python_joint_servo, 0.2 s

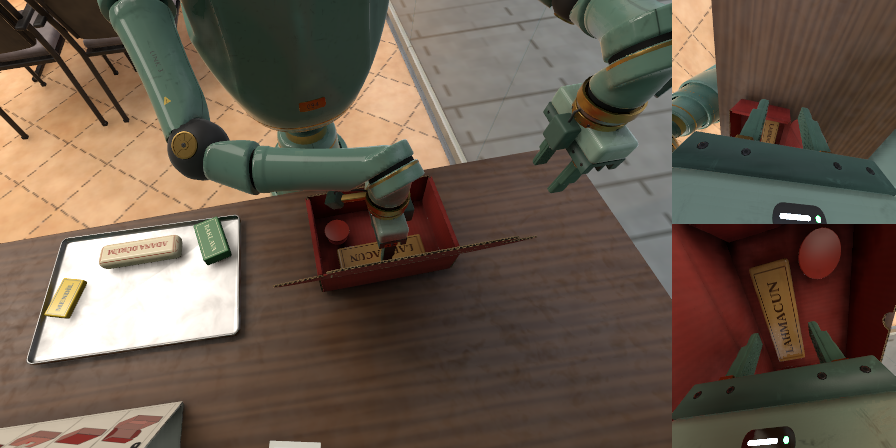R joints 66 0 -75 72 94 -115 22, 469 40 880, 0 0 -100, -99 13 0, 66. L joints 77 42 -58 88 131 -142 -3, 521 285 1041, -4 1 -100, 99 -14 -4, 43. Torso joints 357. Base. Camera 750 -112 1482, -49 11 -86, 31 95 -5
right.servo_j([1.148, 0.006, -1.301, 1.262, 1.649, -2.001, 0.385])
right.gripper.move(0.066)
left.servo_j([1.337, 0.739, -1.006, 1.531, 2.287, -2.485, -0.056])
left.gripper.move(0.043)
torso.move(0.357)
base.move(0.000, 0.000, 0.000)

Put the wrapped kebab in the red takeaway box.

right.servo_j([1.190, 0.058, -1.306, 1.382, 1.756, -2.082, 0.494])
